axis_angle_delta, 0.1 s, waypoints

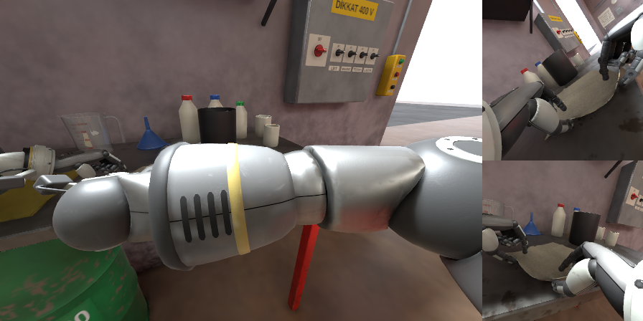R 597 346 922, 21 63 -75, 93 10 34, 10, tips 13 23 104, 13 55 105, 5 37 62, -9 34 55, -18 33 50. L 603 456 924, 44 -20 -87, -87 12 -47, 10, tips 13 -23 105, 13 -55 105, 5 -37 62, -8 -34 55, -18 -33 49. Head 24 24. Camera 408 38 1128, 84 37 -41, 41 -91 0

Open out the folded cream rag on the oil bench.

right position: -1.2 0.2 0.7; rotation: -0.40 0.91 -0.11 0.6; gripper: 1.5; thumb: 0.0 -0.4 0.0; index: 0.0 0.4 0.0; middle: 0.0 0.0 0.1; ring: 0.0 0.0 -0.1; little: 0.1 0.0 -0.1
left position: -1.2 0.3 0.7; rotation: -0.59 0.80 -0.09 0.3; gripper: 1.6; thumb: 0.0 0.4 0.0; index: 0.0 -0.5 0.0; middle: 0.0 0.0 -0.1; ring: 0.0 0.0 -0.1; little: 0.0 0.0 -0.1
head: -1.0 0.0
